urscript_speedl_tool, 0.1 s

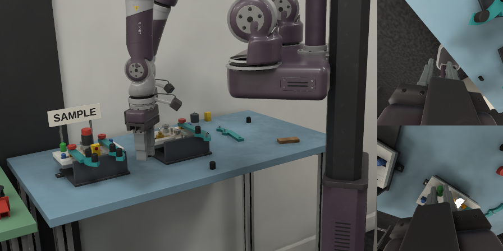R -156 435 1560, -1 100 1, 26 0 97, 18. L -131 407 1192, -1 100 1, 35 -1 94, 33. Base. Camera 527, -1 27 96, 100 5 0

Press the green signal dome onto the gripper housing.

speedl(in_tool([-0.001, -0.002, 0.021, 0.00, 0.00, 0.00]), a=5) # right
rq_move(255) # right
speedl(in_tool([0.000, 0.000, 0.000, 0.00, 0.00, 0.00]), a=5) # left
rq_move(167) # left
set_base([0.000, 0.000, 0.00])
